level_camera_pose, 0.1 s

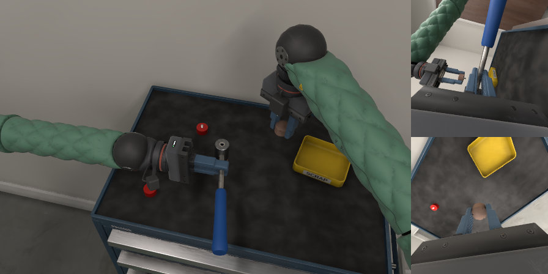R 168 633 549, 0 100 0, 70 0 -72, 29. L 38 690 481, 98 0 -22, 1 100 0, 10. Camera 817, 0 77 64, 100 0 0
R542658387500600500570500428029 L509673370598500478501600500010

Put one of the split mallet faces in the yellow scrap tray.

R547662388500600499558499418020 L510672370598499478501600499000
